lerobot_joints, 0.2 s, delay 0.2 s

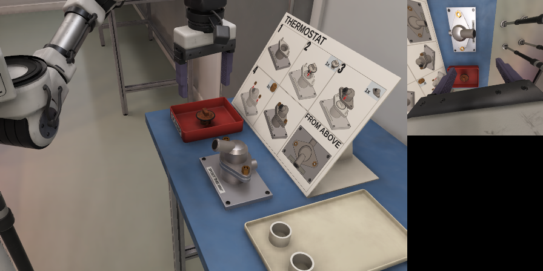R joints -46 115 61 115 54 102 10, 576 -126 222, 0 -1 -100, -100 -1 0, 90. Torso joints 558. Camera 231 -688 568, 42 69 -58, 86 -52 0
{"j1.pos": -46.4, "j2.pos": 114.9, "j3.pos": 61.2, "j4.pos": 114.8, "j5.pos": 54.2, "j6.pos": 102.4, "j7.pos": 10.4, "grip.pos": 82, "t1.pos": 558.4}

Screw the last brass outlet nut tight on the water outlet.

{"done": true}
